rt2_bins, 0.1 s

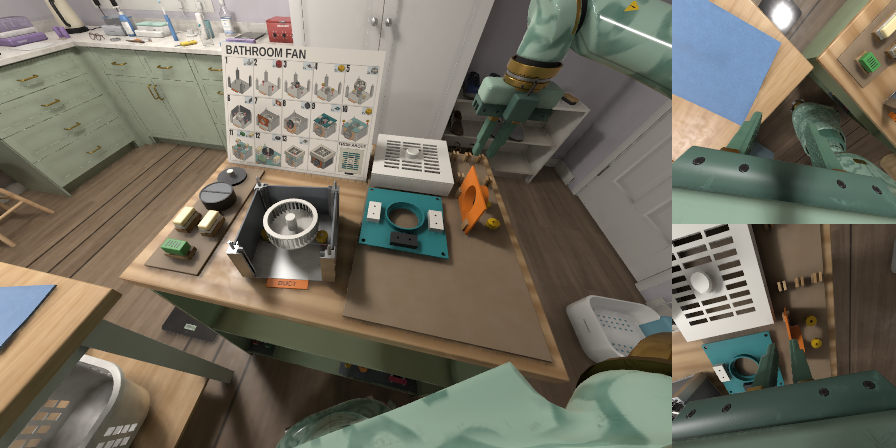R 488 -434 1013, 0 1 -100, -48 -88 -1, 17. L 399 401 1072, 0 0 -100, 0 -100 0, 60. Base. Head -17 50. Camera 184 -23 1266, 61 -19 -77, -29 -96 0

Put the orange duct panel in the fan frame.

0 129 126 121 128 128 128 215 128 128 128 128 128 128 116 128 128 128 128 128
